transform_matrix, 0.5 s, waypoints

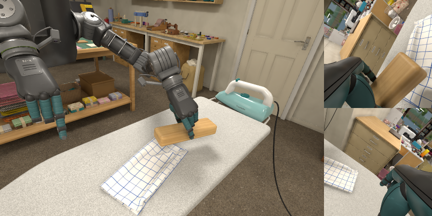R 552 -133 1059, 1 0 -100, 100 -7 1, 71, tips 15 -12 123, 15 104 124, 6 43 74, -10 40 66. L 690 185 960, 13 29 -95, -91 41 0, 35, tips 16 -13 125, 16 -82 125, 7 -45 63, -10 -43 56. Base. Camera 943 -229 1296, -57 66 -49, 73 68 6
right matrix: 0.072 0.997 0.007 0.552 0.997 -0.072 -0.004 -0.133 -0.004 0.008 -1.000 1.059; gripper: 0.071; thumb: 0.015 -0.012 0.123; index: 0.015 0.104 0.124; middle: 0.006 0.043 0.074; ring: -0.010 0.040 0.066
left matrix: -0.390 -0.911 0.133 0.690 -0.863 0.412 0.293 0.185 -0.322 -0.001 -0.947 0.960; gripper: 0.035; thumb: 0.016 -0.013 0.125; index: 0.016 -0.082 0.125; middle: 0.007 -0.045 0.063; ring: -0.010 -0.043 0.056
base: 0.000 0.000 0.000

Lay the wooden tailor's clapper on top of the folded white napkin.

right matrix: 0.072 0.997 0.008 0.552 0.997 -0.072 -0.004 -0.133 -0.003 0.008 -1.000 1.059; index: 0.016 0.106 0.124; middle: 0.006 0.044 0.075; ring: -0.010 0.041 0.066
left matrix: -0.068 -0.997 0.026 0.673 -0.945 0.072 0.318 0.111 -0.319 -0.003 -0.948 0.953; gripper: 0.020; thumb: 0.017 -0.048 0.116; index: 0.019 -0.048 0.116; ring: -0.010 -0.042 0.056
base: -0.001 0.000 0.000
